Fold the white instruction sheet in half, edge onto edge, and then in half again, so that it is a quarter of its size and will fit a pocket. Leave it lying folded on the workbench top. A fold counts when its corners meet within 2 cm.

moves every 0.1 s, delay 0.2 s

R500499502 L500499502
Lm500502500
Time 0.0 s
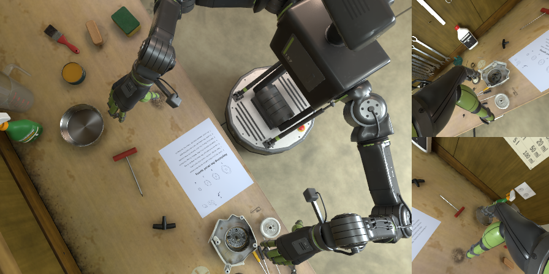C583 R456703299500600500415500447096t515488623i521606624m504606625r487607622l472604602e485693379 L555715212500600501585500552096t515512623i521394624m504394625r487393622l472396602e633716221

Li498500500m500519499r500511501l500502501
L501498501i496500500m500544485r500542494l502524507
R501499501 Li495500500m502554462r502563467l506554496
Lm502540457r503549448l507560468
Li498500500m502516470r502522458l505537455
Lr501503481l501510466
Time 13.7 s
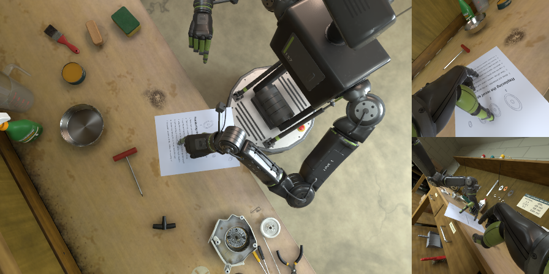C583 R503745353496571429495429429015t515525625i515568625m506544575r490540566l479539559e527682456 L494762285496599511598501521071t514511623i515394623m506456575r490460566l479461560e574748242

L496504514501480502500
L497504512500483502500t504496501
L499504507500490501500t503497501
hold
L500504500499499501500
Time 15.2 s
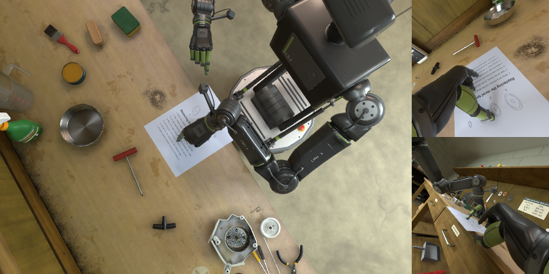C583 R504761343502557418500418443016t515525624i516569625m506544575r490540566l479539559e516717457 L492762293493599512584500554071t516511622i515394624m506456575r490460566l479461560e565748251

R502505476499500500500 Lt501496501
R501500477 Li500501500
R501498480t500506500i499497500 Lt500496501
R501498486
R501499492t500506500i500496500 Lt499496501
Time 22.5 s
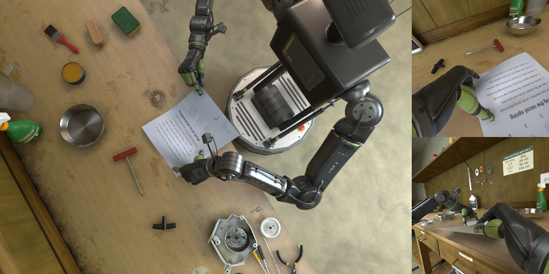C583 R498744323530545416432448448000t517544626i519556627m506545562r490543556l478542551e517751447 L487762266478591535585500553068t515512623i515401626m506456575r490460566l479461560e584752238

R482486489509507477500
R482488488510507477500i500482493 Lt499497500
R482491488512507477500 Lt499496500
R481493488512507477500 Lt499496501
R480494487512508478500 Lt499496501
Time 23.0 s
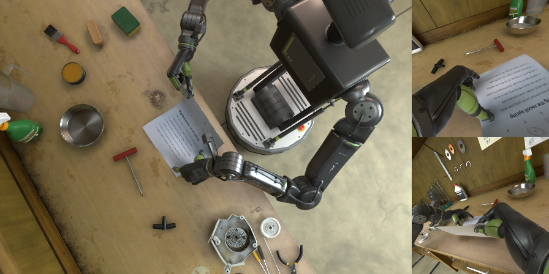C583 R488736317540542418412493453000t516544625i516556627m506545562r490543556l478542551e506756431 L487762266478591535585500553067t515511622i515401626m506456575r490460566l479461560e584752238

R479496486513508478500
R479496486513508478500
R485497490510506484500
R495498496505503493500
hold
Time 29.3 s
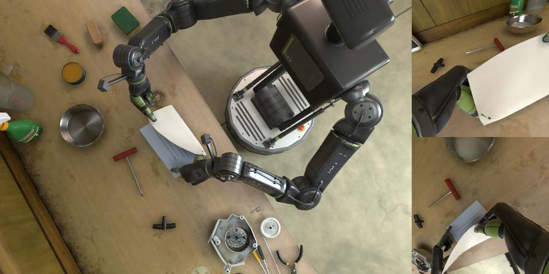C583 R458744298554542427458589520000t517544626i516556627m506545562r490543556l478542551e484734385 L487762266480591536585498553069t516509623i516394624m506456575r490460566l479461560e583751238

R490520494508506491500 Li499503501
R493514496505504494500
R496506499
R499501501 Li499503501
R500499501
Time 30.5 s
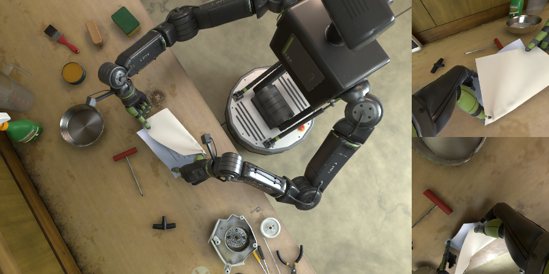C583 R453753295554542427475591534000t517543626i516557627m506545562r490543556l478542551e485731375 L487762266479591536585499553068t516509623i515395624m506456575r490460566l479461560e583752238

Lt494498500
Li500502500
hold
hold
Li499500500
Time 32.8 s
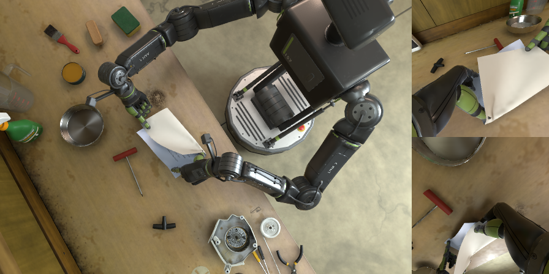C583 R453753295554542427475591533000t517544626i516557627m506545562r490543556l478542551e485731375 L487762266479591536585498553068t515508623i515394624m506456575r490460566l479461560e583751238

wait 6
Lt495499500
Li500501500
Lt496499500
hold
hold
hold
R502505500500499500500
R503511499500497500500 Li500503501
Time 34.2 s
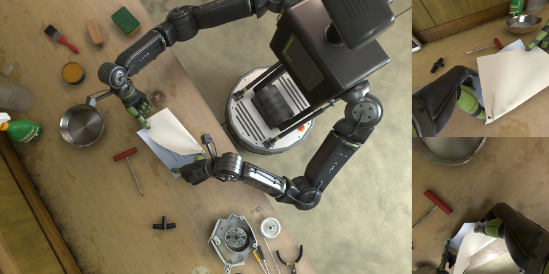C583 R453753295554542427475591533000t517544626i516557627m506545562r490543556l478542551e485731375 L487762266480591536585498553068t516508623i515394623m506456575r490460566l479461560e583751238

R503514498500496500500 Li500504501
R503514498500497500500 Li500506502
R502512500 Li500507502
R501508501 Li500507502
R501505501 Li500508502
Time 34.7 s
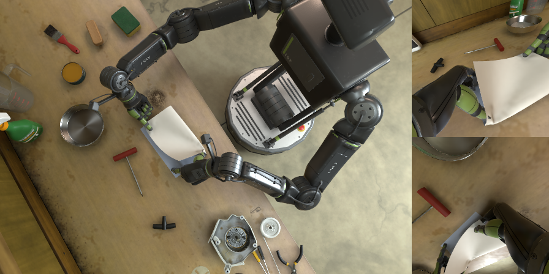C583 R454760295558542430473591532000t517544626i516557627m506545562r490543556l478542551e486734374 L487762266480591536585498553067t516508623i516396624m506456575r490460566l479461560e583751238

R501504500501500500500 Li500507502
Li499507502
Li499507502
hold
Li499507501
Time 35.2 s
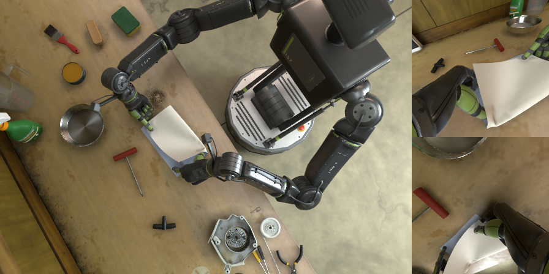C583 R454760295558542430473591532000t517542626i516555626m506545562r490543556l478542551e486734374 L487762266479591535585499553065t516508623i516400625m506456575r490460566l479461560e583752238

hold
Li499505501
hold
Li499505501
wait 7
Li499504501
hold
hold
hold
hold
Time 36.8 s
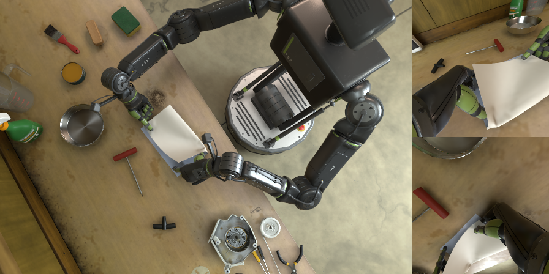C583 R454760295558542430473591532000t517542626i516555626m506545562r490543556l478542551e486734374 L487762266479591535585500553064t515508623i516401626m506456575r490460566l479461560e583752238

Li498503500
hold
Li498502500
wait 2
Li499503501
Li499504501
Lt497500500
hold
Li499503500
Lt497499500
Li499502500
hold
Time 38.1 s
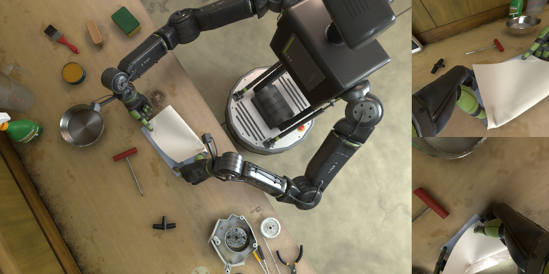C583 R454760295558542430473591532000t517542626i516555626m506545562r490543556l478542551e486734374 L487762266479591535585500553064t515508623i515401625m506456575r490460566l479461560e583752238

Li499504501
hold
Li499505501
hold
hold
Li499505501
Lt498499500i500506501
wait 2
R501501500 Li499507502
R501498500 Lt497499500
R499497499 Li499507501
R497496497
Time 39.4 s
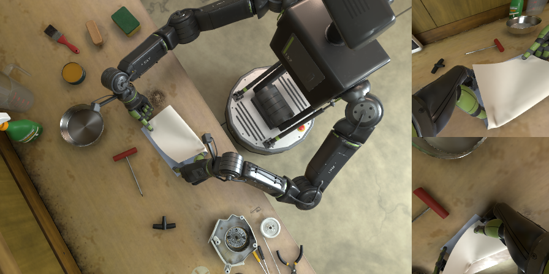C583 R454760295558543430473590533000t517542626i516555626m506545562r490543556l478542551e486733374 L487762266478591535585500553064t516508623i516402626m506456575r490460566l479461560e583752238

R495497495 Li499505501
R495499495
R497502496
R499504498
R500504500 Li498504500
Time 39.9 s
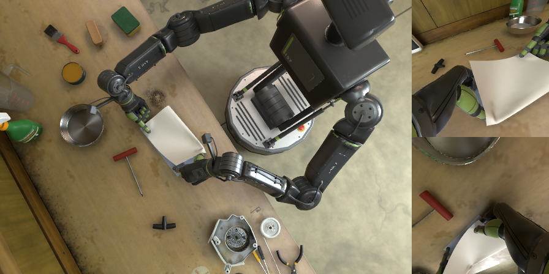C583 R452760292558542430473591533000t517542626i516555626m506545562r490543556l478542551e486730370 L487762266478591535585500553064t516509623i516402626m506456575r490460566l479461560e584752238

hold
Li498503500
hold
hold
Li499504501
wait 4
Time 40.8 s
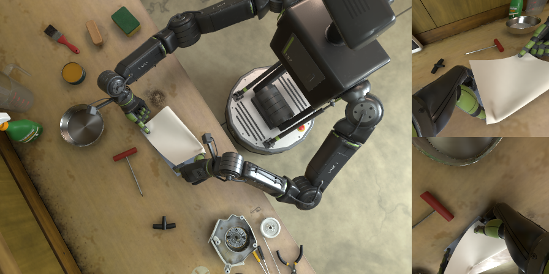C583 R452760292558542430473591532000t517542626i516555626m506545562r490543556l478542551e486730370 L487762266478591535585500553064t516508623i515402626m506456575r490460566l479461560e583752238

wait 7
Li499503501
Li499503500
hold
Li499502500
Li499502500
hold
hold
Li499503501
Li499504501
Li499505501
hold
hold
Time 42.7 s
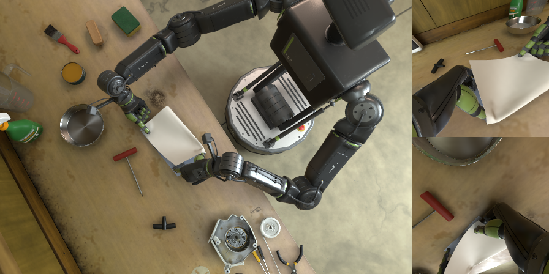C583 R452760292558542430473591532000t517542626i516555626m506545562r490543556l478542551e486730369 L487762266478591535585500553064t516508623i515402625m506456575r490460566l479461560e583752238

hold
Li499505501
hold
Li499506501
hold
hold
hold
hold
Li499507501
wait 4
Li500507502
hold
Li500507501
Li499506501
L503503500i499505501
L505499497i499505501
L511495490
L518491483t500502500i499502500
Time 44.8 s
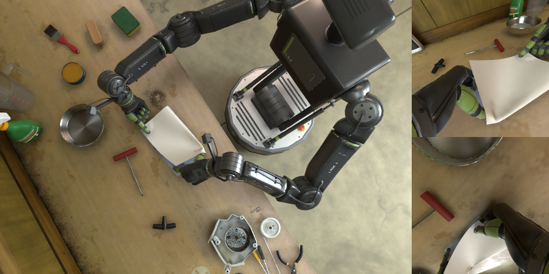C583 R452760292558542430473591532000t517542626i516555626m506545562r490543556l478542551e486730370 L488762266479591535585500553063t514508623i516403626m506456575r490460566l479461560e584751237

L523488478500501500500t502504500i500494499
L526487476500503500500t502504500i500489498
L524483481498511500500i500490498
L518477490495520501500
L513473497493527501500i500497499
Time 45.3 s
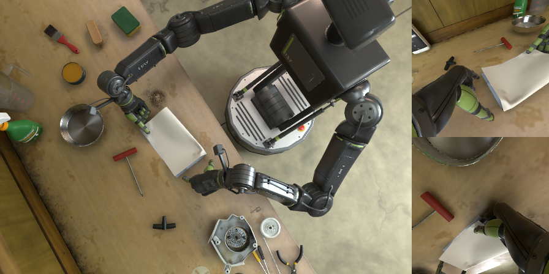C583 R452760292558542430473591533000t517542626i516555626m506545562r490543556l478542551e486730370 L498757255481592535587499549069t515512623i515399625m506456575r490460566l479461560e595748231

L511472501492530501500
L509472504492531501500
L506474508492531501500
L496480518492528501500
L484488530493525501500
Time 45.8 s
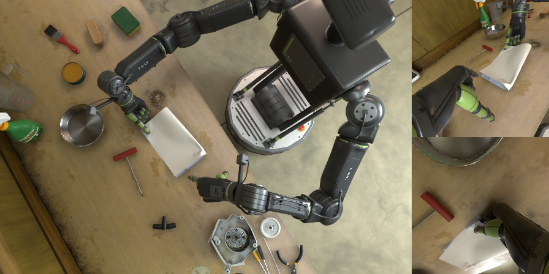C583 R452760292558542430473591533000t517542626i516555626m506545562r490543556l478542551e486730370 L505743254495596528600505498072t515512623i515394624m506456575r490460566l479461560e593739227

L475494539494524501500
L471496543494523501500
L470497545494522501500
L470497545494522502500
L471498543494522502500
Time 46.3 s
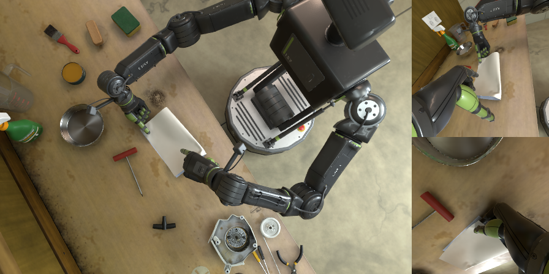C583 R452760292558542430473591533000t517542626i516555626m506545562r490543556l478542551e486730370 L495738272504599516588504452072t515512623i515394624m506456575r490460566l479461560e571732237

L472500540494521501500
L478509531496515501500
L486522517498509501500
L494530505499504501500
L500531502e506516498
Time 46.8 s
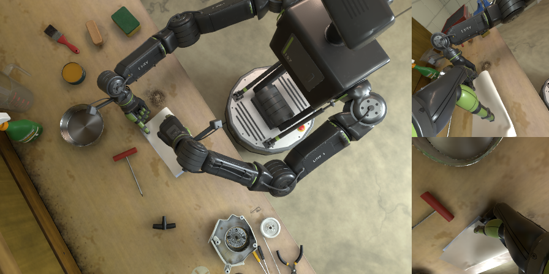C583 R451760292558542430473591532000t517542626i516555626m506545562r490543556l478542551e486730370 L481740292506600505565500424072t515512623i515394624m506456575r490460566l479461560e555728252

L503529502
L505526502
L505521503
L505517503
L504514503
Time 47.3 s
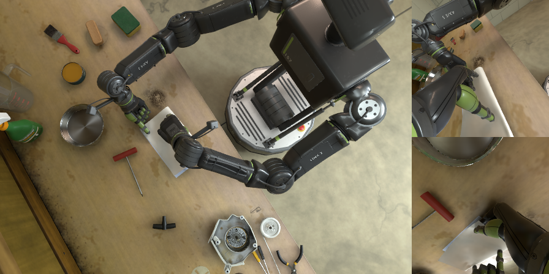C583 R451760292558542430473591532000t517542626i516555626m506545562r490543556l478542551e486730370 L481756294505600505564500423072t515512623i515394624m506456575r490460566l479461560e558736252

L503511502
L503507502
hold
Lt501500500i501500500
hold
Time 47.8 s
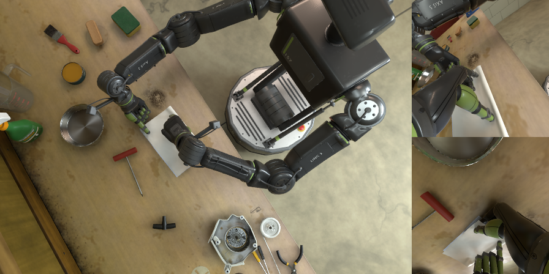C583 R451760292558542430473591532000t517542626i516555626m506545562r490543556l478542551e486730370 L482762295505600505564500423072t514512623i514394624m506456575r490460566l479461560e560739251

Lt502500500
L502495499
L503484498500501500500i502500500
L508480494i501500500
L516486487500501500500
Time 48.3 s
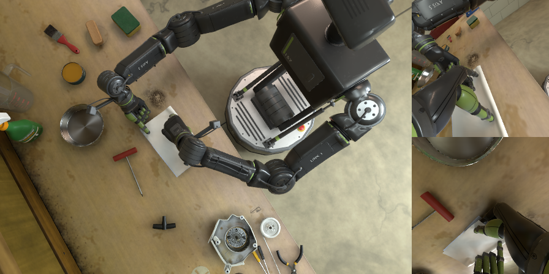C583 R451760292558542430473591532000t517542626i516555626m506545562r490543556l478542551e486730370 L483761295506600504564500423072t515512623i515394624m506456575r490460566l479461560e560738251

L521496483500501500500t499500500i499500500
L521503484500502500500
L515511488
L507520494
L502518499
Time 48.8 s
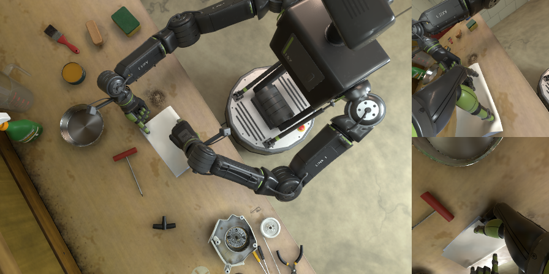C583 R451760292558542430473591532000t517542626i516555626m506545562r490543556l478542551e486730370 L491757288505600504562500421072t515512623i515394623m506456575r490460566l479461560e567740244

L501509500
L500497501
L498486503t501499500
L491481512
L481485525
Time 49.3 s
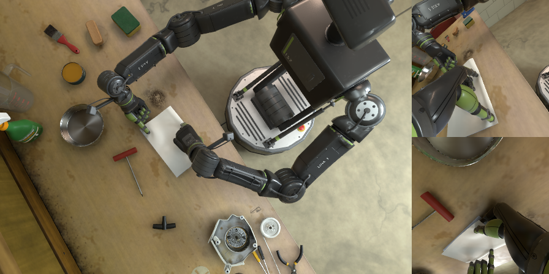C583 R451760292558542430473591532000t517542626i516555626m506545562r490543556l478542551e486730370 L492761287505600504562500421072t515513623i515394623m506456575r490460566l479461560e567741244

L476494531
L476501531
L483510522
L493519511
L499518502
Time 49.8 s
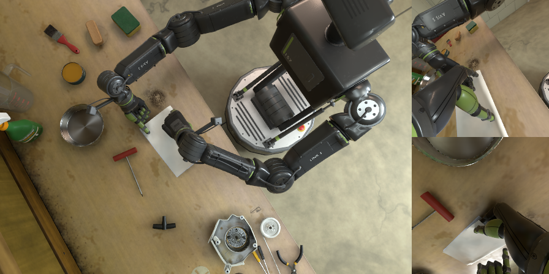C583 R451760292558542430473591532000t517542626i516555626m506545562r490543556l478542551e486730370 L481757301506600504561500421072t515512623i515394623m506456575r490460566l479461560e556737255

L501509500
L502497499
L502486498
L508482490
L518488478
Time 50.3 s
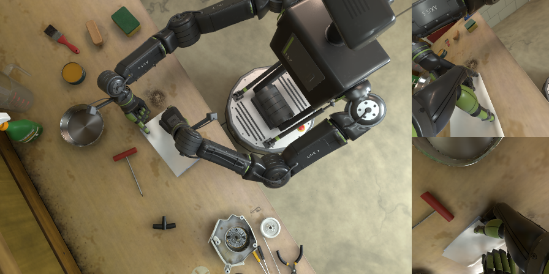C583 R451760292558542430473591532000t517542626i516555626m506545562r490543556l478542551e486730370 L480761302505600504562500421072t515512623i515394623m506456575r490460566l479461560e556738256

L518503477e517505481
L510517488
L503517497
L501508500
hold
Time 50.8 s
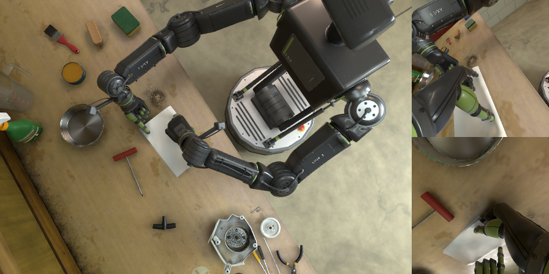C583 R451760292558542430473591532000t517542626i516555626m506545562r490543556l478542551e486730370 L486762294505600504562500421072t515512623i515394623m506456575r490460566l479461560e562741249

hold
hold
Li501501500
hold
hold
Lt499500500
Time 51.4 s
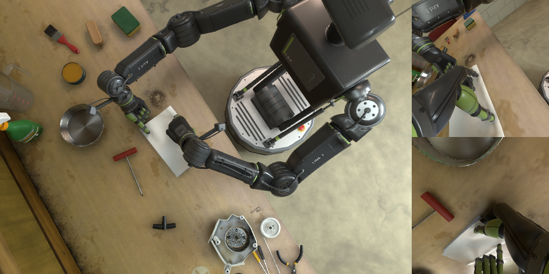C583 R451760292558542430473591532000t517542626i516555626m506545562r490543556l478542551e486730370 L486762294505600504562500421072t515512623i515394623m506456575r490460566l479461560e562741249

hold
Lt499498500i501503501
Lt500496500i501504501
Lt500495501i501506502
Li501508503
Li501510503
Li501511503
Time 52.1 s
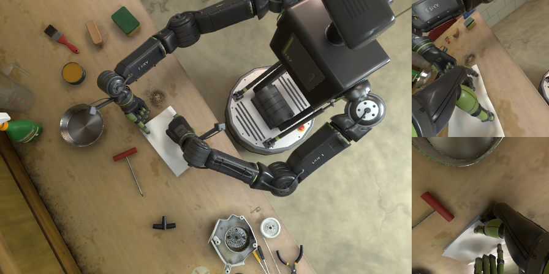C583 R451760292558542430473591532000t517542626i516555626m506545562r490543556l478542551e486730370 L486762294505600504562500421071t515511622i515394623m506456575r490460566l479461560e562741249

Li501512503
Li502511503
Li502511503
hold
Lt501499500
hold
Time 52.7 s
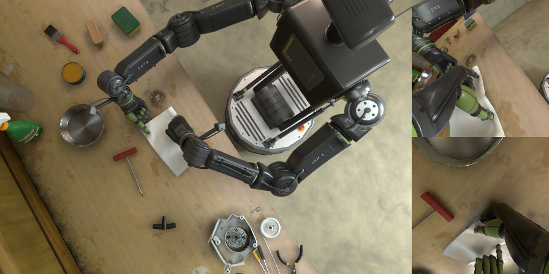C583 R451760292558542430473591532000t517542626i516555626m506545562r490543556l478542551e486730370 L485762294504600505562501421065t515509623i515400625m506456575r490460566l479461560e562741249

hold
Lt501499500
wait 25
Lt501500500
hold
hold
hold
hold
hold
hold
hold
hold
hold
hold
hold
hold
Li502508502
hold
hold
hold
hold
hold
hold
L502495499
L502486499t502500500
L501480500t500502501
L501480501t499503500i499492498
L501486501t498503500i498488497
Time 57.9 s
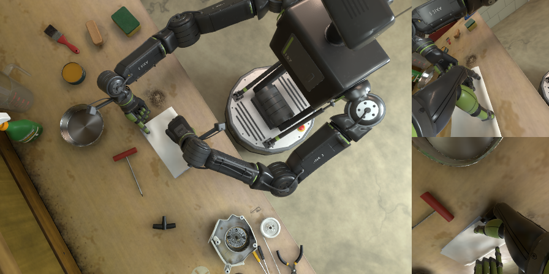C583 R451760292558542430473591532000t517542626i516555626m506545562r490543556l478542551e486730370 L486758294505600504562500421062t517509623i517408627m506456575r490460566l479461560e561738249

Li498489497
hold
Li500498499
hold
hold
